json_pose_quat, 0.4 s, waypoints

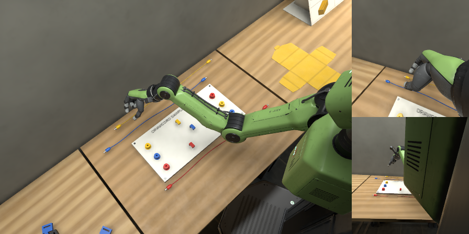R 715 -8 175, 20 51 -84, 94 -34 2, 19, tips 15 23 124, 15 70 125, 6 43 74, -10 40 66. Base. Camera 256 399 1104, 27 -43 -86, -90 -43 -6
{"arm": {"position": [0.715, -0.008, 0.175], "rotation": [0.158, -0.783, -0.552, -0.240], "gripper": 0.019, "thumb": [0.015, 0.023, 0.124], "index": [0.015, 0.070, 0.125], "middle": [0.006, 0.043, 0.074], "ring": [-0.010, 0.040, 0.066]}, "base": [0.000, 0.000, 0.000]}

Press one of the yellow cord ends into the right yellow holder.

{"arm": {"position": [0.715, -0.008, 0.119], "rotation": [0.158, -0.783, -0.552, -0.239], "ring": [-0.010, 0.040, 0.067]}}
